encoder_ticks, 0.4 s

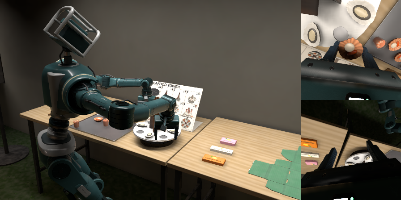R joints 103 82 -110 115 -81 68 -36, 402 -330 947, 13 29 -95, -91 42 0, 82. L joints 65 28 -67 82 66 -97 -84, 520 150 876, -1 1 -100, -75 67 1, 61. Torso joints 398. Base. Camera -181 -1388 1543, 40 86 -32, 90 -43 0
3219,2980,801,3354,1131,2819,1644,82,2782,2368,1284,2982,2804,947,1097,61,398,0,0,2048

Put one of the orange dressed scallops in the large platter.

3219,2980,802,3354,1131,2819,1644,82,2791,2300,1272,2900,2784,970,1086,59,398,0,0,2048
